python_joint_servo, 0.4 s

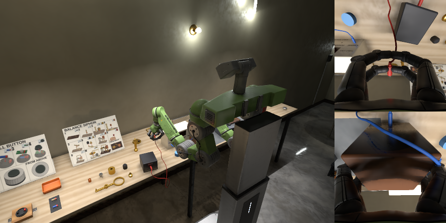R joints -6 -25 58 94 128 136 43, 484 -158 156, 34 1 -94, -4 100 0, 126, tips 19 -85 140, 18 87 139, -18 80 144, -18 -77 145. L joints 8 -22 83 64 58 -143 -41, 515 252 212, 26 0 -97, 0 100 0, 0, tips 18 6 129, 18 -3 129, -18 -10 129, -18 10 129. Torso joints 747. Base. Camera -626 841 1085, 76 -46 -45, -52 -85 -1
right.servo_j([-0.113, -0.431, 1.009, 1.635, 2.228, 2.367, 0.745])
right.gripper.move(0.126)
right.move_thumb(0.019, -0.085, 0.140)
right.move_index(0.018, 0.087, 0.139)
right.move_middle(-0.018, 0.080, 0.144)
right.move_ring(-0.018, -0.077, 0.145)
left.servo_j([0.147, -0.384, 1.457, 1.115, 1.021, -2.492, -0.717])
left.gripper.move(0.000)
left.move_thumb(0.018, 0.006, 0.129)
left.move_index(0.018, -0.003, 0.129)
left.move_middle(-0.018, -0.010, 0.129)
left.move_ring(-0.018, 0.010, 0.129)
torso.move(0.747)
base.move(0.000, 0.000, 0.000)

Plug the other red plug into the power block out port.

right.servo_j([-0.068, -0.435, 1.028, 1.632, 2.201, 2.394, 0.746])
right.move_thumb(0.019, -0.077, 0.144)
right.move_index(0.018, 0.078, 0.143)
right.move_middle(-0.018, 0.067, 0.149)
right.move_ring(-0.018, -0.066, 0.149)
left.servo_j([0.146, -0.385, 1.459, 1.116, 1.020, -2.493, -0.715])
left.move_thumb(0.018, -0.005, 0.121)
left.move_index(0.018, 0.015, 0.116)
left.move_middle(-0.018, 0.008, 0.118)
left.move_ring(-0.018, -0.009, 0.117)
